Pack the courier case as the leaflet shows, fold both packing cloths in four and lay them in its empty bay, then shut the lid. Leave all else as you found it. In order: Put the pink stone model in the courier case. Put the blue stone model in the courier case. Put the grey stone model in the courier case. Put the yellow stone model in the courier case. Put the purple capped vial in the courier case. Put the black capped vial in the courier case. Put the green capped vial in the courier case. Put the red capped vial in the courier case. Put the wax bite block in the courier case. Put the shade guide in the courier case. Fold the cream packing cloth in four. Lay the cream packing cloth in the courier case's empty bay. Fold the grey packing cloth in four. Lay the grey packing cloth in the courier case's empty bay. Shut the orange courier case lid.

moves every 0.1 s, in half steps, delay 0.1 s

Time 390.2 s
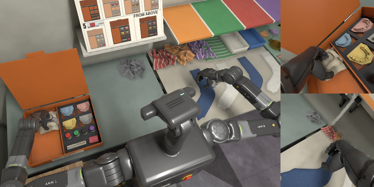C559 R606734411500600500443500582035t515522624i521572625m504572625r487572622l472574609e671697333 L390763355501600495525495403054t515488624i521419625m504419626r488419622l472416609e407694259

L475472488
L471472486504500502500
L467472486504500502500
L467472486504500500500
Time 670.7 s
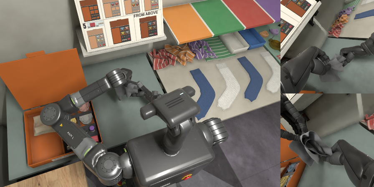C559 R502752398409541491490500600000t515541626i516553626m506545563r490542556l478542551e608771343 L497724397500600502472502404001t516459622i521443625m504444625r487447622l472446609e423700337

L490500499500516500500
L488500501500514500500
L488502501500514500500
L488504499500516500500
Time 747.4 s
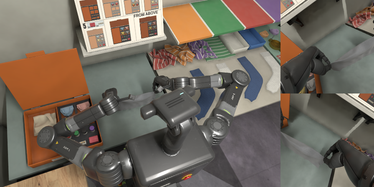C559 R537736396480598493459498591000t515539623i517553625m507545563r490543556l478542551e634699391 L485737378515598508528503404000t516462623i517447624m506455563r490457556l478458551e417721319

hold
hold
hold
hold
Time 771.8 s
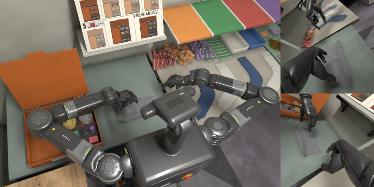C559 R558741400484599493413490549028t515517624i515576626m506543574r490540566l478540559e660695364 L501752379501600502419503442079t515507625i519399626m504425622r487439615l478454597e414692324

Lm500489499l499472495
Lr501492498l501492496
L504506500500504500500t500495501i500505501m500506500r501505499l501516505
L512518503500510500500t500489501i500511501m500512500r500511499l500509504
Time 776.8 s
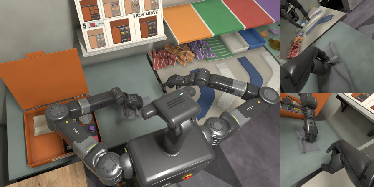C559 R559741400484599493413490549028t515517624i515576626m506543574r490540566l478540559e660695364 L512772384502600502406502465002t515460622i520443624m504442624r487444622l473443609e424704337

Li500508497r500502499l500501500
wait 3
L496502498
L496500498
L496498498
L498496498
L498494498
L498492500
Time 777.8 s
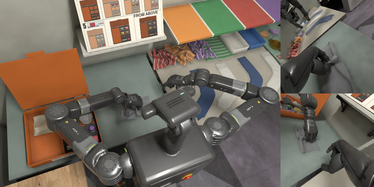C559 R558741400484599493413490549028t515517624i515576626m506543574r490540566l478540559e660695364 L512771384502600501406502465001t515459622i521444624m504443624r487445622l473444609e424704337

L498486500t502489496
L498482498m500503500
L498478498
L498476498r500501500l500501500
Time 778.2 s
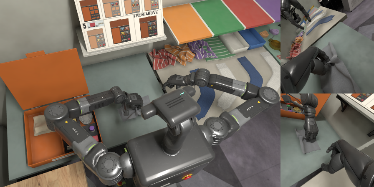C559 R558741400484599493413490549028t515517624i515576626m506543574r490540566l478540559e660695364 L511769384501600501406502465001t515459622i521444624m504443624r487446622l473444609e424702337

L498476498t502488496i499508498m501503499
L498476498e500482500
L498476500m500504499r500501500
L500476500t502487495i500509497r500502500l500501500
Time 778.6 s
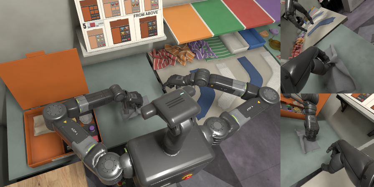C559 R558741400484599493413490549028t515517624i515576626m506543574r490540566l478540559e660695364 L511764384501600501406502465001t515459623i520444625m504443625r487447622l473445609e423700336

L500478498m500504498
L498474498t502486495l500501500
L496474498i500509497m501504498l500501500
L494472496500498500500
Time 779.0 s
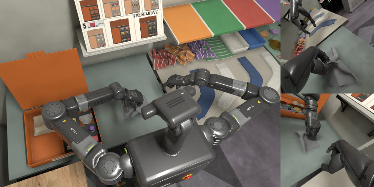C559 R558741400484599493413490549028t515517624i515576626m506543574r490540566l478540559e660695364 L511759384502600502406502465001t515460623i521444625m504444624r487448622l472446609e423697336

L492468493500496500500
L490462495500494500500i499510496
L488460495500494500500r500501500
L488460495500496500500e491474489
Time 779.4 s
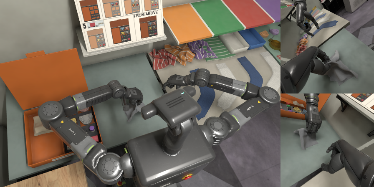C559 R558741400484599493413490549028t515517624i515576626m506543574r490540566l478540559e660695364 L510753383501600502407502462001t515459623i522444625m505444625r487448622l472447609e421694335

L488460497500494500500m500505498e495472492
L490460497500494500500
L492458497500494500500
L490460495500494500500
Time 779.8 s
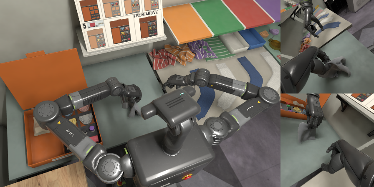C559 R558741400484599493413490549028t515517624i515576626m506543574r490540566l478540559e660695364 L508745383501600502409502459001t515460623i521444625m505444625r487449622l472447609e420688332

L488460495500494500500
L488458495500494500500
L490460495500494500500
L492464495500496500500
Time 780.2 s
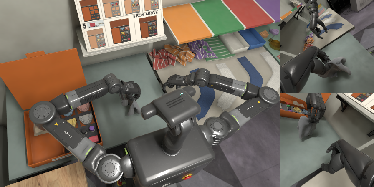C559 R558741400484599493413490549028t515517624i515576626m506543574r490540566l478540559e660695364 L506736382501600502411502454001t515460623i521444625m505444625r487449622l472447609e418685330

L494476498
hold
L498498498
hold
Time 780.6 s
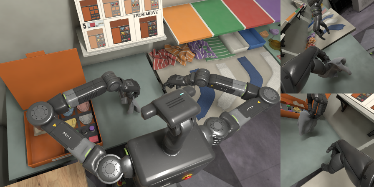C559 R558741400484599493413490549028t515517624i515576626m506543574r490540566l478540559e660695364 L505731382501600502412502453001t515460623i521444625m505444625r487449622l472447609e418682329

hold
hold
hold
hold
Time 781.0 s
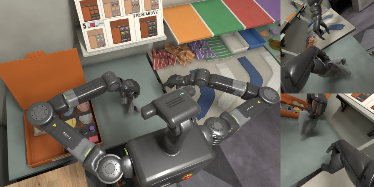C559 R558741400484599493413490549028t515517624i515576626m506543574r490540566l478540559e660695364 L505731382501600502412502453001t515460623i521444625m505444625r487449622l472447609e418682329

L472482494500492500500e486488475
L445466488500484500500e469484448
L431458483500482498500e464484433
L431460481500482498500
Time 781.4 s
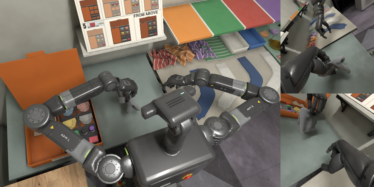C559 R559741400484598493413490549028t515517624i515576626m506543574r490540566l478540559e660695364 L500728381501600502415502448001t515460623i521444625m505444625r487449622l472447609e415680323

L431456485500482500500
L431460483500482502500
L427466479500480502500
L428474469500476500500
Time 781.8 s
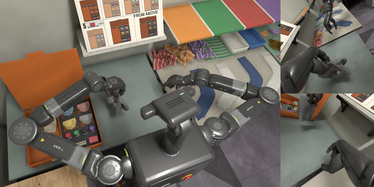C559 R558741400484599493413490549028t515517624i515576626m506543574r490540566l478540559e660695364 L485720378501600502423502437001t515460623i521444625m505444625r487449622l472447609e409679309

L430482465500474500500
L430486465500472500500
L430488465498472500500e491508425
L428486465498472500500e493508421
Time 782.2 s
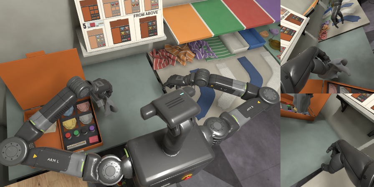C559 R558741400484599493413490549028t515517624i515576626m506543574r490540566l478540559e660695364 L470715371501600503436503423001t515460623i521444625m505444625r487449622l472447609e405681293

L430486463500472500500
L430488461500470500500
L433492457500470502500
L437496454500470502500
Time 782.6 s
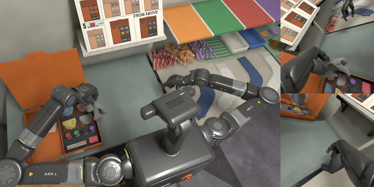C559 R558741399484599493413490549028t515517624i515576626m506543574r490540566l478540559e660695364 L455713363501600503454503411001t515460623i521444625m505444625r487449622l472447609e404684276

L439498452500470500500
L439498450498470500500
L439498450498470500500
L439498452500470500500
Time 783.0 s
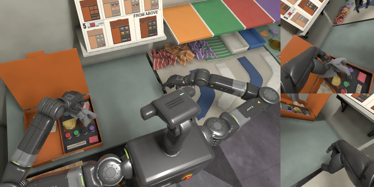C559 R558741399484599493413490549028t515517624i515576626m506543574r490540566l478540559e660695364 L441713353500600503475503403001t514460623i521444625m505444625r487449622l472447609e407691260

L439498452500470500500
L439500452498470502500
L439500454498470502500e525530456
L439500452498472500500
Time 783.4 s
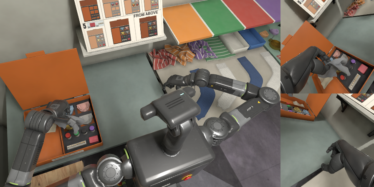C559 R558741399484599493413490549028t515517624i515576626m506543574r490540566l478540559e660695364 L428712342500600503497503400001t514460623i521444625m505444625r487449622l472447609e412696247

L445500450498476500500
L455504447494480500500
L462506445494482500500
L464506445494482500500
